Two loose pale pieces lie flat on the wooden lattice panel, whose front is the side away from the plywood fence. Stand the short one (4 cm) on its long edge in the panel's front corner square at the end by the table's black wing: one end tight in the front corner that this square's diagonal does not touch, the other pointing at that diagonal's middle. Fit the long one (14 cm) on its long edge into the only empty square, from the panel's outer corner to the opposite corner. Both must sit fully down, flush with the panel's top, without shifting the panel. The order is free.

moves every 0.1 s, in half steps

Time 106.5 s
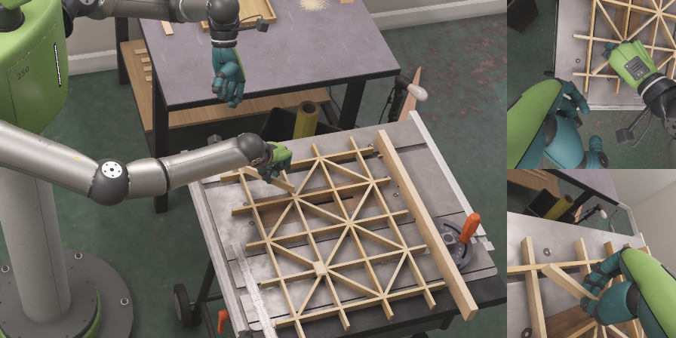C551 R550898566519598492546499589002t515538624i524555625m507555625r490543556l478542550e460836508 L517853581474544414452417472019t517477606i517429607m506457574r490460566l479461559e487861677

R502510499
R502512499501498497500
R503512501
R500510500501500497500t502515494i499494498
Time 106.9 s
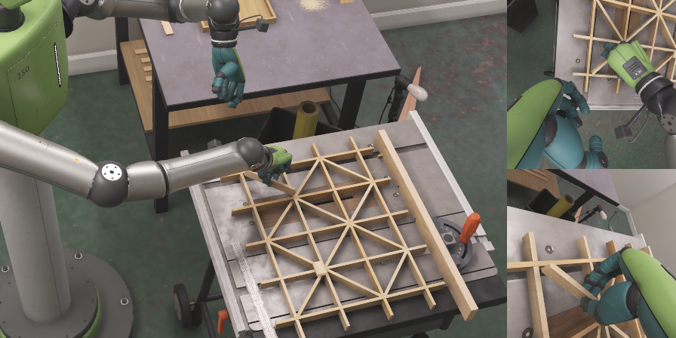C551 R550900566520598492545497589002t515538624i524555625m507555625r490543556l478542550e459838508 L517853581474544414452417472019t517477606i517429607m506457574r490460566l479461559e487861677

R499508503
R496506502
R496502502501500502500
R498502501502500504500
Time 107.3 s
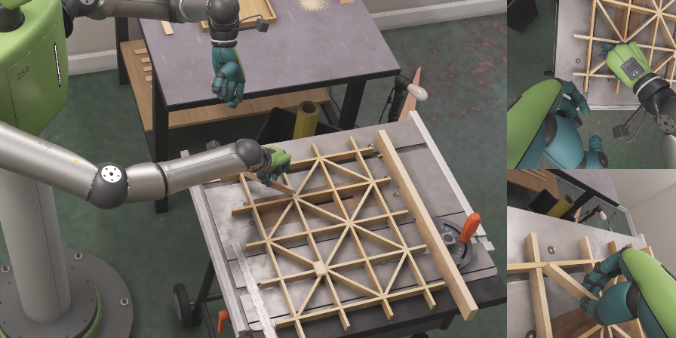C551 R550901566520598493545497589002t515538624i524556625m507555625r490543556l478542550e459839508 L517853581474544414452417472019t517477606i517429607m506457574r490460566l479461559e487861677

R500502500502500504500
hold
R499500498501502502500
R499502498
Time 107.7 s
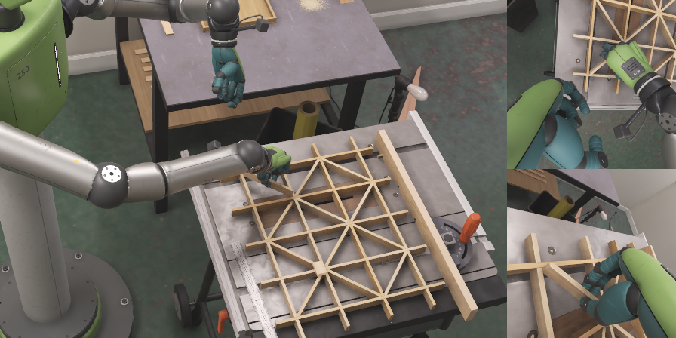C551 R550902566518598494546497589002t515538624i524555625m507555625r490543556l478542550e459840509 L517853581474544414452417472019t517477606i517429607m506457574r490460566l479461559e487861677

R499502498501504502500
hold
hold
R502502499
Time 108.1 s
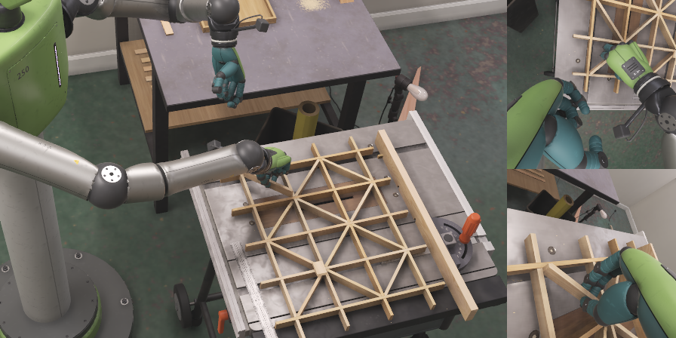C551 R549902566518598494547497588002t515538624i524555625m507555625r490543556l478542550e459840508 L517853581474544414452417472019t517477606i517429607m506457574r490460566l479461559e487861677

R502506499500498500500
R501510502
R501512502
R500512500
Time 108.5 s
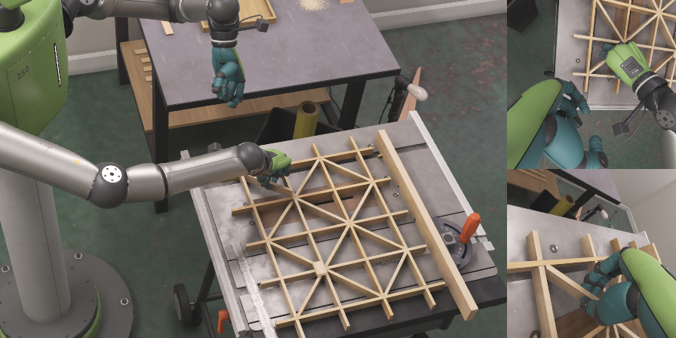C551 R550904566518598494547497588002t515538624i524555625m507555624r490543556l478542550e459841510 L517853581474544414452417472019t517477606i517429607m506457574r490460566l479461559e487861677

R500512500
R500512500
R500500500
hold
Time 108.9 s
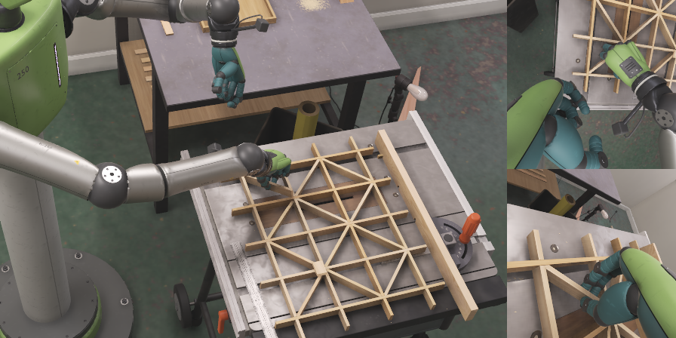C551 R550904566518598494546497588002t515538623i524555625m507555625r490543556l478542550e459841510 L517853581474544414452417472019t517477606i517429607m506457574r490460566l479461559e487861677

hold
hold
hold
hold
R500496500501500502500
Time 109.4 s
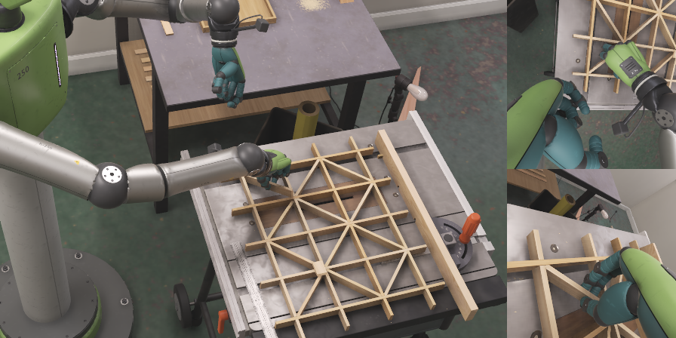C551 R550904566517598494547497588002t515538623i524555625m507555625r490543556l478542550e459841510 L517853581474544414452417472019t517477606i517429607m506457574r490460566l479461559e487861677

R502492499505500504500
R502488499506500506500
R501490497506500508500
R503488496509500509500
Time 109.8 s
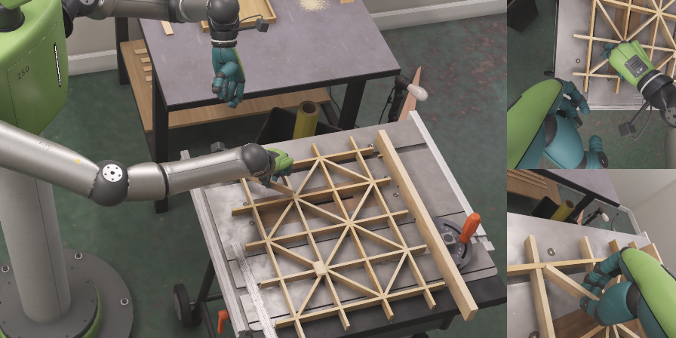C551 R550902566513599499547495588002t515538623i524555625m507555625r490543556l478542550e459841511 L517853581474544414452417472019t517477606i517429607m506457574r490460566l479461559e487861677

R503490496512500510500
R503490496510500510500
R501494497506500508500
R500502500503500501500
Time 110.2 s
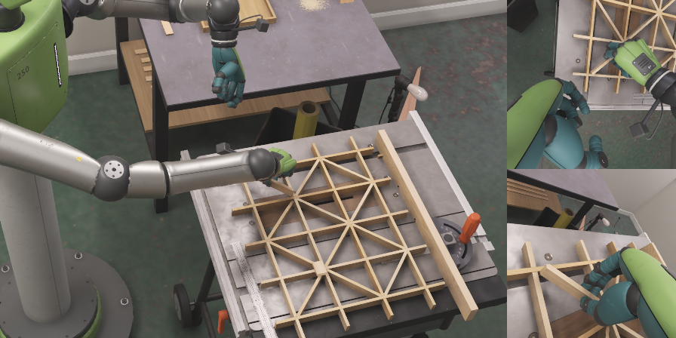C551 R550900565507600505547492588002t515538623i524555625m507555625r490543556l478542550e460841514 L517853581474544414452417472019t517477606i517429607m506457574r490460566l479461559e487861677

R498508501
R496506502
R496504502501502502500
R498502501502502504500
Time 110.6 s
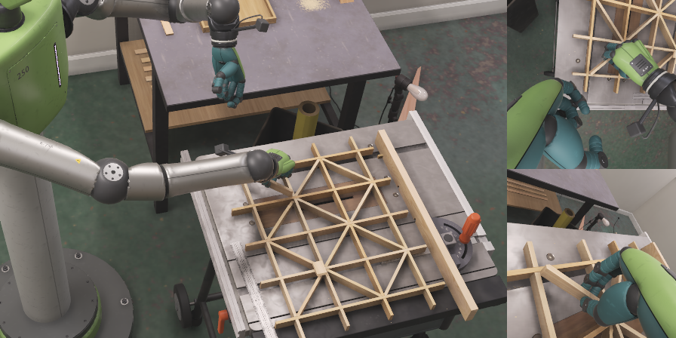C551 R549902566506600506548492587002t515538623i524555625m507555625r490543556l478542550e459842514 L517853581474544414452417472019t517477606i517429607m506457574r490460566l479461559e487861677

R500502500502498504500
hold
R501500502501498502500
R501500502501496502500
